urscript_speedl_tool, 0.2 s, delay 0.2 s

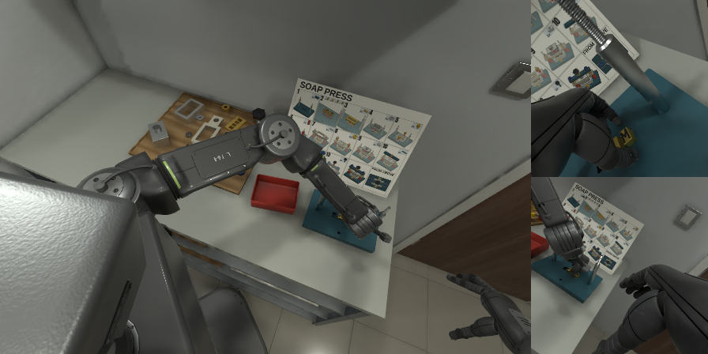R 376 503 51, -21 96 19, 31 -12 94, 81, tips 13 -10 103, 18 89 104, 3 90 105, -11 90 102, -24 88 86. L 304 718 318, -1 100 -1, -41 -1 -91, 20, tips 13 -18 105, 12 -65 105, 5 -36 62, -8 -34 54, -18 -34 49. Base. Camera 753, 3 83 55, 100 -4 0

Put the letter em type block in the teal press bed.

speedl(in_tool([0.000, 0.000, 0.000, 0.00, 0.00, 0.00]), a=5) # right
rq_move(0) # right
set_thumb([0.000, 0.000, 0.000]) # right
set_index([0.000, 0.000, 0.000]) # right
set_middle([0.000, 0.000, 0.000]) # right
set_ring([0.000, 0.000, 0.000]) # right
set_little([0.000, 0.000, 0.000]) # right
speedl(in_tool([0.003, 0.009, -0.036, 0.00, 0.00, 0.00]), a=5) # left
rq_move(195) # left
set_thumb([0.000, 0.000, 0.000]) # left
set_index([0.003, 0.013, -0.003]) # left
set_middle([0.000, 0.000, 0.000]) # left
set_ring([0.000, 0.000, 0.000]) # left
set_little([0.000, 0.000, 0.000]) # left
set_base([0.000, 0.000, 0.00])
